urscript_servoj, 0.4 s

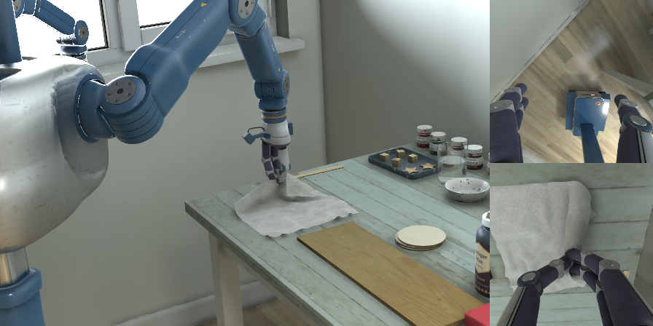R joints 127 19 88 -18 -37 -47, 576 -343 73, 1 0 -100, 70 71 1, 0, tips 0 -8 146, 12 4 147, -12 3 147. L joints 127 0 66 0 -60 90, 659 225 186, 0 0 -100, 0 -100 0, 126, tips 0 75 145, 12 -74 147, -12 -74 147. Torso joints 687. Camera -1117 -874 759, 88 32 -34, 31 -95 -8
servoj([2.2174, 0.3359, 1.5399, -0.3146, -0.6442, -0.8186]) # right
rq_move(255) # right
set_thumb([0.000, -0.008, 0.146]) # right
set_index([0.012, 0.004, 0.147]) # right
set_middle([-0.012, 0.003, 0.147]) # right
servoj([2.2225, 0.0000, 1.1573, -0.0015, -1.0491, 1.5725]) # left
rq_move(0) # left
set_thumb([0.000, 0.075, 0.145]) # left
set_index([0.012, -0.074, 0.147]) # left
set_middle([-0.012, -0.074, 0.147]) # left
set_torso([0.687])

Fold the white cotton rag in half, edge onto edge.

servoj([2.3356, 0.5700, 1.6885, -0.6505, -0.6443, -0.6845]) # right
set_thumb([0.000, 0.013, 0.134]) # right
set_index([0.012, -0.012, 0.138]) # right
set_middle([-0.012, -0.016, 0.137]) # right
servoj([2.2205, 0.0000, 1.1542, -0.0017, -1.0499, 1.5727]) # left
